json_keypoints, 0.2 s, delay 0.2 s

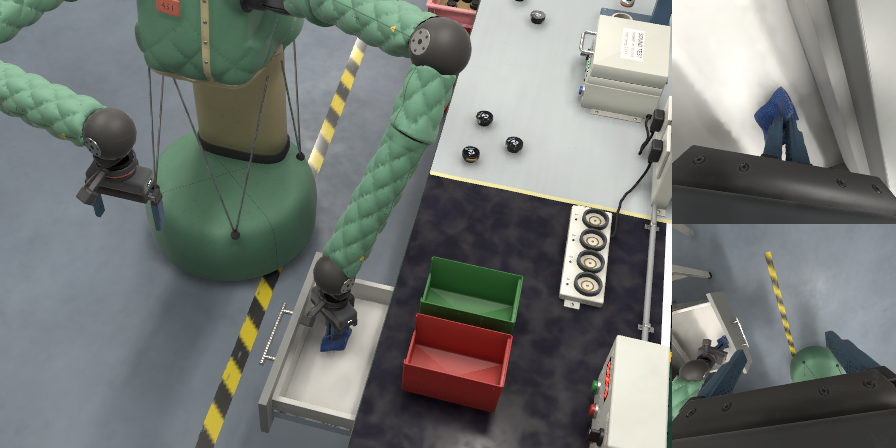R 810 156 929, 0 0 -100, 0 -100 0, 110. L 681 520 518, 1 0 -100, -62 -78 0, 6. Camera 1787 811 2172, -64 -17 -75, -27 96 1
{"right": {"points": [810.3, 156.6, 1048.7, 810.1, 221.3, 928.5, 810.0, 91.3, 928.9]}, "left": {"points": [680.2, 519.6, 637.6, 672.7, 509.4, 517.5, 689.2, 530.1, 517.7]}}

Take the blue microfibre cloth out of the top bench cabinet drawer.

{"right": {"points": [810.1, 156.6, 1048.8, 810.0, 221.4, 928.7, 810.0, 91.4, 928.9]}, "left": {"points": [680.9, 519.4, 642.9, 673.0, 509.2, 522.8, 689.3, 529.6, 522.9]}}
